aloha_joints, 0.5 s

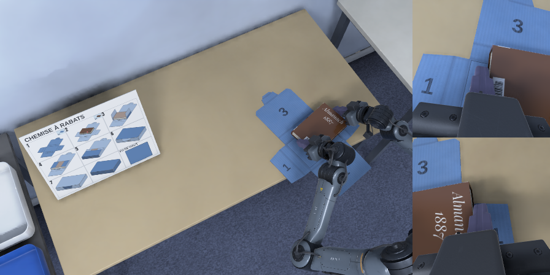R joints 20 4 -27 106 -1 -79 18, 602 -61 55, 69 14 -71, 21 -98 1, 0. L joints 26 26 -42 116 -3 -92 59, 556 149 55, 69 16 -71, 22 -98 -1, 0. Torso joints 309. Base. Camera 157 794 1520, 37 -21 -90, -49 -87 0
[0.450, 0.462, -0.730, 2.029, -0.049, -1.603, 1.033, 0.00, 0.345, 0.073, -0.468, 1.852, -0.015, -1.377, 0.308, 0.00, 0.309, 0.000, 0.000, 0.000]

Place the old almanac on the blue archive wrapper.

[0.318, 0.506, -0.630, 2.143, -0.045, -1.567, 0.954, 0.00, 0.404, 0.189, -0.724, 1.917, 0.133, -1.432, 0.469, 0.00, 0.309, 0.000, 0.000, 0.000]
